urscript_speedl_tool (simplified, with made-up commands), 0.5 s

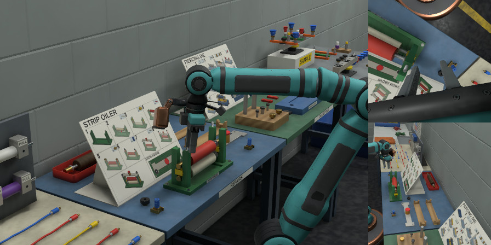R 24 719 1765, -10 99 -2, 20 0 -98, 43. Base. Camera 1724, 0 34 94, 100 0 0

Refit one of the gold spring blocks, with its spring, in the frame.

speedl(in_tool([-0.134, 0.108, 0.148, 0.06, 0.12, 0.93]), a=5)
rq_move(156)
set_base([0.000, 0.000, 0.000])
